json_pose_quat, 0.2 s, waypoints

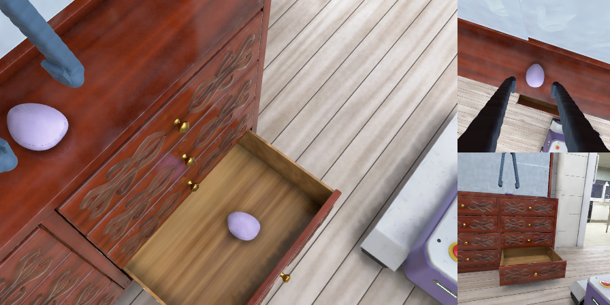R 666 -713 757, -1 2 -100, -98 -19 0, 114. Camera 737 -325 1276, -33 -27 -91, -64 77 0
{"arm": {"position": [0.666, -0.713, 0.757], "rotation": [0.003, -0.770, 0.638, 0.008], "gripper": 0.114}}

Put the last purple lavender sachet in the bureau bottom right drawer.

{"arm": {"position": [0.669, -0.735, 0.752], "rotation": [0.000, -0.769, 0.639, 0.000]}}
